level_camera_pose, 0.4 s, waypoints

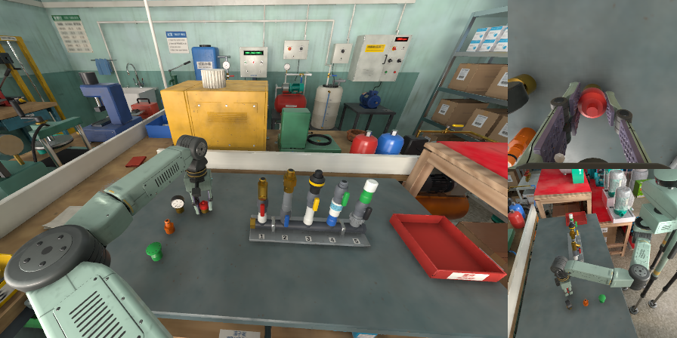R -187 492 510, 0 100 0, 99 0 15, 31. Base. Camera 518, 0 54 84, 100 0 0
R453623377500600500599500515031 B500500500

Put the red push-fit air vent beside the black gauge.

R453623377500600500599500515052
